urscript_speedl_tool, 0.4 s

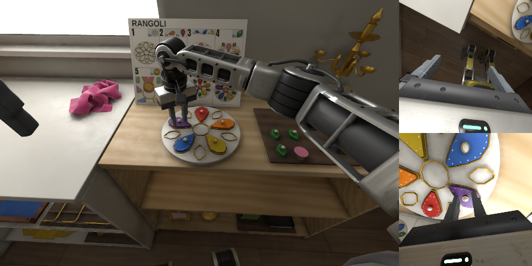R -68 349 400, 0 100 0, -88 0 -48, 28. L -258 120 120, 0 100 0, 98 0 17, 110. Base. Head -10 46. Camera 383, 0 72 69, 100 0 0

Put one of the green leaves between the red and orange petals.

speedl(in_tool([0.000, 0.000, -0.011, 0.00, 0.00, 0.00]), a=5) # right
rq_move(181) # right
speedl(in_tool([0.000, 0.000, 0.000, 0.00, 0.00, 0.00]), a=5) # left
rq_move(0) # left
set_base([0.000, 0.000, 0.000])
set_head([0.00, 0.00])
